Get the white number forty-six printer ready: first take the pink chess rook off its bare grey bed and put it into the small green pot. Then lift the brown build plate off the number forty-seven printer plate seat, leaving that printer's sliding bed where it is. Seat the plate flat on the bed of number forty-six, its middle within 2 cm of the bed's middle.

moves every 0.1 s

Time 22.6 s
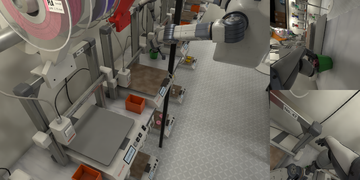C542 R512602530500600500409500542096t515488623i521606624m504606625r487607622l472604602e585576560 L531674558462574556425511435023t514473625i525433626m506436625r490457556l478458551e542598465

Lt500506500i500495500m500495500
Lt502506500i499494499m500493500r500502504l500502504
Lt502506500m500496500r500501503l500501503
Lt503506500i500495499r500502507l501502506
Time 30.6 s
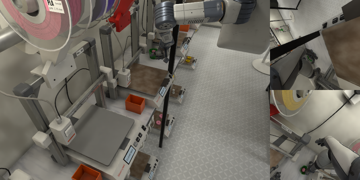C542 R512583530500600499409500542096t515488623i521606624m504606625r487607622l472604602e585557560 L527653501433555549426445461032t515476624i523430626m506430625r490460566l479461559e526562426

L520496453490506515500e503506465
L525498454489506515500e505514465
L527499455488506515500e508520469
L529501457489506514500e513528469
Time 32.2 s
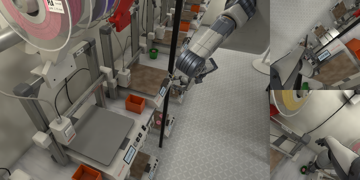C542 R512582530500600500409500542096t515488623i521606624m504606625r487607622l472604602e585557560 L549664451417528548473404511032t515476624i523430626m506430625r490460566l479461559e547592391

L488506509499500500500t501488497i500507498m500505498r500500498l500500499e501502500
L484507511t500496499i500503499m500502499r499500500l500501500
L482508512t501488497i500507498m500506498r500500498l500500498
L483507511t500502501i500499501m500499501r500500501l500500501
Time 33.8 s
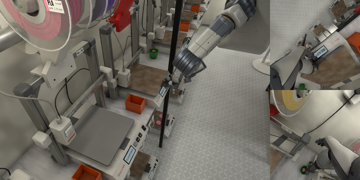C542 R512583530500600500409500542096t515488623i521606624m504606625r487607622l472604602e585557560 L539669458417529548473404512003t515463625i524446626m506444625r490460566l478461559e545593395

Lt500495500m500505500
Lt500500499m500505500
L500496501501500503500t501486494i498508497m499505497r500500499l501500499
L501491502502500506500t503472487i496514494m499510493r500500497l501500497
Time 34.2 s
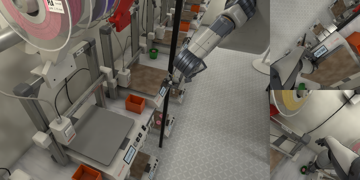C542 R512583530500600500409500542096t515488623i521606624m504606625r487607622l472604602e585557560 L539668458417527548475404511000t515459623i524447626m506447625r490460565l479461559e545593395

L502488503504501509500t505465482i494521490m499516489
L503490502505501511500t505467483r500500497l501500497
L502493501506500513500i494522489r500500497l501499498
L502496501506500513500t505467482m500514491l501499498
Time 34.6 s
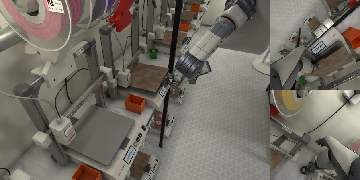C542 R512582530500600500409500542096t515488623i521606624m504606625r487607622l472604602e585557560 L539663459414509550492400503000t515460624i524448626m504449624r490460561l479460555e548597395

L502498502505500511500r500500497l500500498
L501498502504500508500
L500499501502500505500i493520490r500499497l500500498
hold
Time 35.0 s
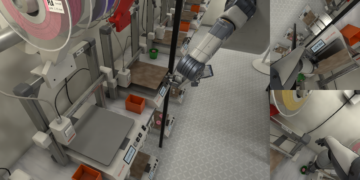C542 R512582530500600500409500542096t515488623i521606624m504606625r487607622l472604602e585557560 L540662460413498550501400499000t516460624i525449626m507448624r490459558l479460553e550600396

hold
Lm498514492r499499498l500499499
L501499499
L507499497502500500500
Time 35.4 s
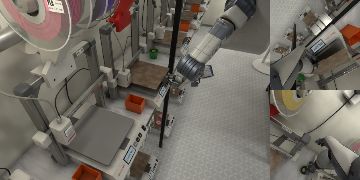C542 R512583530500600500409500542096t515488623i521606624m504606625r487607622l472604602e585557560 L540662459414498550501400499000t515460624i525449626m504448624r490458556l478459552e550600396

L516499494504501498500r500498499l500499499
L525499489504502498500
L533500483503504498500e515502484
L537500476502506499500i492521489e521499476
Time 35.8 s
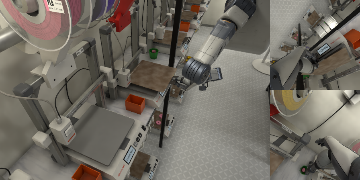C542 R512583530500600499409500542096t515488623i521606624m504606625r487607622l472604602e585557560 L552662454416500554496400494000t515460624i525449626m504448624r490457556l478458551e554601392

L539501468502508500500e526494469
L534501460501509501500e524487468
L526500453500508502500e520479468
L508498450
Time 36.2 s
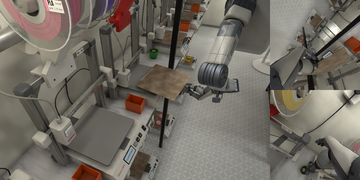C542 R512582530500600499409500542096t515488623i521606624m504606625r487607622l472604602e585557560 L565662436422500563496400495000t515460624i525449626m504448624r490457556l478458551e564595379

L492497448
L481496449501498501500e503466479
L477495451501497501500
L476494450500497501500t503466482i493522488
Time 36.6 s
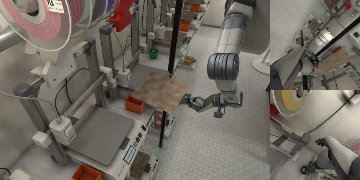C542 R512583530500600500409500542096t515488623i521606624m504606625r487607622l472604602e585557560 L557661414421499561496400494000t515460624i525449626m504448624r490457556l478458551e566581370

L476495453500497501500
L473496452501496501500
L470496453501496501500
L469496455500496501500
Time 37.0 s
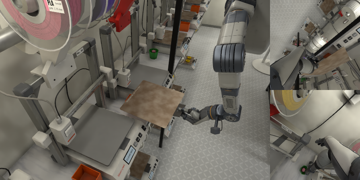C542 R512583530500600500409500542096t515488623i521606624m504606625r487607622l472604602e585557560 L545659393418499557497400494000t515460624i523448626m504448624r490457556l478458551e566571366

L468496456500496501500
L468498460501497501500
L465500461501497501500
L464502461500496500500
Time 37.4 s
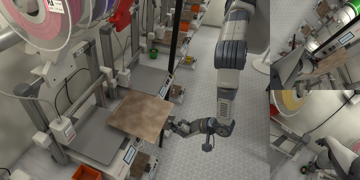C542 R512582530500600500409500542096t515488623i521606624m504606625r487607622l472604602e585557560 L530659375416499554497400494000t515460624i523449626m504448624r490457556l478458551e566569366

L465503462500496500500
L463502465500497501500i494523488
L459501469500497501500
L456501476501497501500
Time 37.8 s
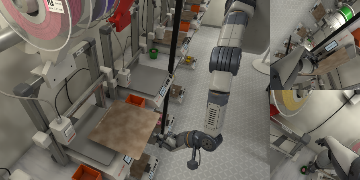C542 R512582530500600500409500542096t515488623i521606624m504606625r487607622l472604602e585557560 L513660360414499551497400494000t515460624i524449626m504448624r490457556l478458551e564575368

L455502484501497501500
L456503493
L460503501
L465503507499499500500
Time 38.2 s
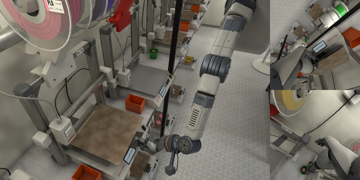C542 R512583530500600500409500542096t515488623i521606624m504606625r487607622l472604602e585557560 L495661358413499549497400493000t515460624i524449626m504448624r490457556l478458551e562585373

L470503511499499499500t503466482i493524487
L479505509497499494500
L487506506495500490500
L494507504494500487500
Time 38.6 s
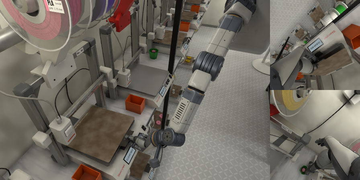C542 R512583530500600500409500542096t515488623i521606624m504606625r487607622l472604602e585557560 L487664362413512548486401499000t514460624i524450625m504448624r490457556l478458551e557585377

L498508502494500486500
L499507501494500487500
L500505499496500491500
L500503499498500495500
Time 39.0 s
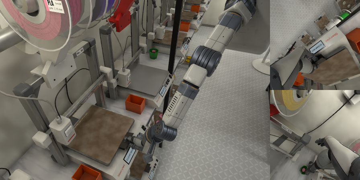C542 R512583530500600500409500542096t515488623i521606624m504606625r487607622l472604602e585557560 L487668362416529547470405506000t514460624i524450625m504448624r490457556l478458551e553580377

hold
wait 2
Lt501482493i496512495m501507497
L500501501t500499500i500499500m500501500
Lt500502500i501498500m500498500
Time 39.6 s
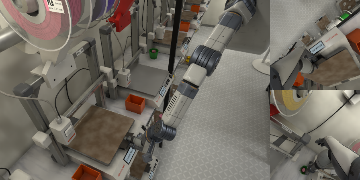C542 R512583530500600500409500542096t515488623i521606624m504606625r487607622l472604602e585557560 L487668362417530546469405506000t513462624i523449626m504448624r490457556l478458551e553580377

Lt500504500i502494501m499496500
Lt501505499i501489501m500492500r500501502l500501501
Lt501506500i500491500m501493501r500504503l501503503
Lt501503500i499496499m502496501r500501505l501502505
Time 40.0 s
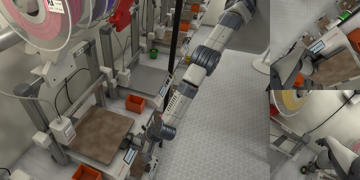C542 R512582530500600500409500542096t515488623i521606624m504606625r487607622l472604602e585557560 L487668362417530547469405506012t514468624i524439626m504442624r490459558l478460553e553580377

Lm502496501r500501504
L503499498m502496502r500499505l500500502
L510496494500500501500t501499500l500500502
L519493490501500503500r500500503
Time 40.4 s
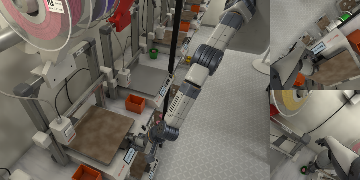C542 R512583530500600500409500542096t515488623i521606624m504606625r487607622l472604602e585557560 L490667360416529547470405506014t515467624i523440625m506438626r490459564l478461557e554578376

L527489487502500504500m500501499r500500502l500500502
L532485485503500505500m500501499
L536483484503500505500r500501501l500500502
L535483484503501505500r500501501
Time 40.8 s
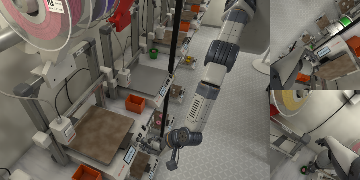C542 R512582530500600499409500542096t515488623i521606624m504606625r487607622l472604602e585557560 L504660354415522547477403502013t515467624i523440625m506439625r490459565l478461559e561571369

L528487487502501505500l501500501
L518492491
L507496497501500501500
L501499500
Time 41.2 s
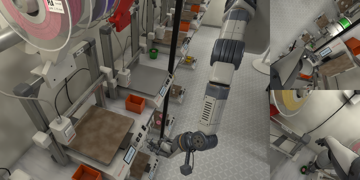C542 R512582530500600500409500542096t515488623i521606624m504606625r487607622l472604602e585557560 L510657351414517548480402500013t515467624i523440625m506439625r490460566l479461559e564569367

hold
hold
hold
hold
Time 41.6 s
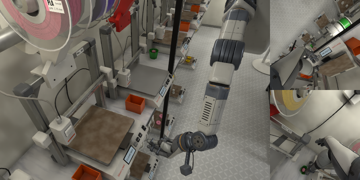C542 R512582530500600500409500542096t515488623i521606624m504606625r487607622l472604602e585557560 L510657351414517548480402500013t515467624i523440625m506439625r490460566l479461559e564569367

L500500500
hold
hold
hold
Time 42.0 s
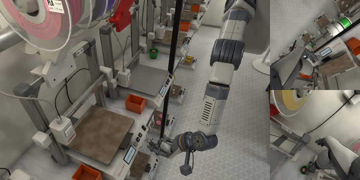C542 R512582530500600500409500542096t515488623i521606624m504606625r487607622l472604602e585557560 L510657351414517548480402500013t515467624i523440625m506439625r490460566l479461559e564569367

done
